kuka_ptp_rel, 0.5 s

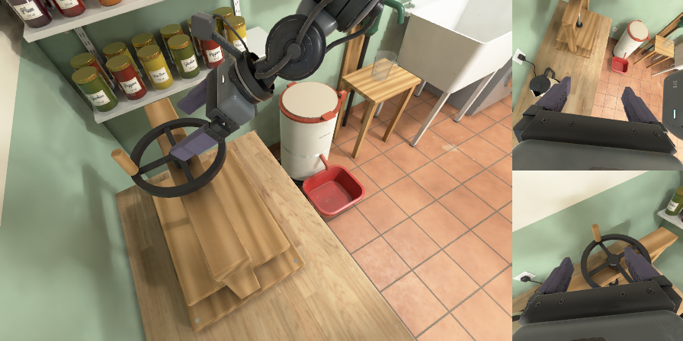R joints -25 133 9 103 -30 -21 -28, 639 -515 1361, 79 -34 -52, -40 -92 0, 94. L joints 117 37 -72 91 -84 42 -102, 465 71 1526, -1 -64 -77, -100 -7 7, 94. Torso joints 679. Camera 649 -193 1636, -20 -54 -81, -88 47 -10

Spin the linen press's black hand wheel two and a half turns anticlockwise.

R: PTP_REL {A1 -4.65, A2 1.05, A3 2.95, A4 -3.94, A5 -0.05, A6 -0.15, A7 1.25}
L: PTP_REL {A1 0.09, A2 -0.06, A3 -0.03, A4 -0.13, A5 -0.07, A6 0.05, A7 -0.07}
